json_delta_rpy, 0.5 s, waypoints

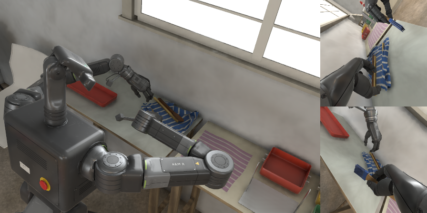R 420 -101 873, 18 3 -98, 91 37 17, 0, tips 30 49 121, 24 60 127, 5 46 123, -10 43 56, -22 42 51. L 594 66 866, 35 -7 -94, -5 99 -10, 40, tips 15 -19 124, 24 -74 125, 6 -75 126, -10 -40 66, -21 -39 60. Base. Camera -319 -608 1757, 65 41 -64, 58 -81 7

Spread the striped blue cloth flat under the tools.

{"right": {"position": {"x": -0.3, "y": -0.7, "z": 0.0}, "thumb": {"thumb_x": -9.3, "thumb_y": 29.1, "thumb_z": -18.6}, "index": {"index_x": -6.7, "index_y": -29.8, "index_z": -14.0}, "middle": {"middle_x": -0.3, "middle_y": -2.2, "middle_z": -2.1}, "ring": {"ring_x": -0.1, "ring_y": -0.9, "ring_z": 1.5}, "little": {"little_x": 0.4, "little_y": -1.0, "little_z": 1.1}}, "left": {"position": {"x": 1.2, "y": 0.6, "z": -1.0}, "rotation": {"roll": -0.2, "pitch": 1.0, "yaw": 2.2}, "grip": 0.46, "thumb": {"thumb_x": 0.0, "thumb_y": 2.0, "thumb_z": 0.0}, "index": {"index_x": 0.0, "index_y": -2.0, "index_z": 0.0}, "middle": {"middle_x": 0.0, "middle_y": -2.0, "middle_z": 0.0}, "ring": {"ring_x": 0.2, "ring_y": 0.1, "ring_z": -0.4}, "little": {"little_x": 0.8, "little_y": 0.0, "little_z": -0.6}}, "base": {"forward": 0.0, "left": -0.1, "turn_left": 0.0}}
